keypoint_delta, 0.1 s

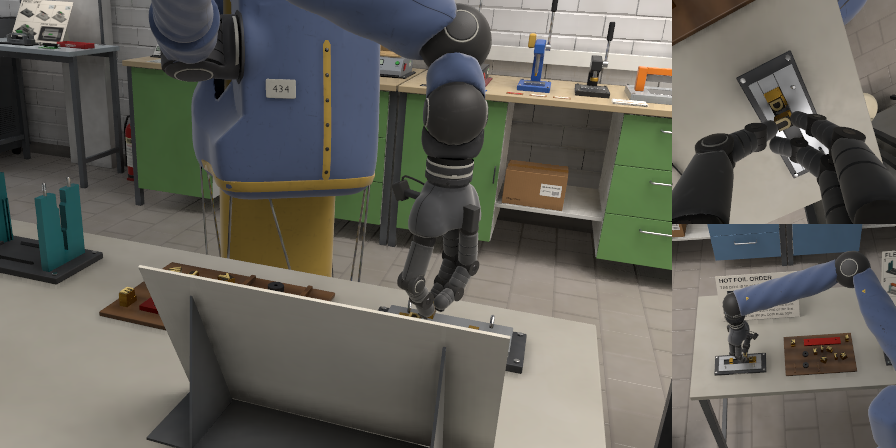R 157 408 825, 2 100 7, 74 -6 67, 2, tips 0 -20 176, 15 17 180, -15 -7 164. Base. Camera 1358, 2 35 94, 100 -4 0

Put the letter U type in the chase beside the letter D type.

R510512497488498508481500501t500504498i500495498m500499500
